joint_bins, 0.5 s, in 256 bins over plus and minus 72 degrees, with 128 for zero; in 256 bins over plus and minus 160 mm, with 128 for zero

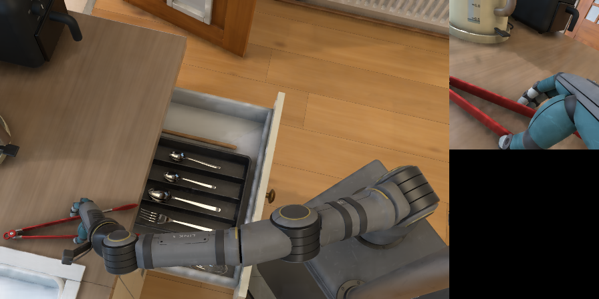R joints -84 73 -46 34 4 57 108, 385 586 180, 19 44 -88, 92 -39 0, 44, tips 13 10 105, 18 65 105, 4 67 105. Torso joints 536. Camera 32 542 1249, 29 -27 -92, -54 -84 8

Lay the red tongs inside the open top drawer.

128 128 128 128 128 128 128 39 129 136 127 127 120 128 128 121 127 128
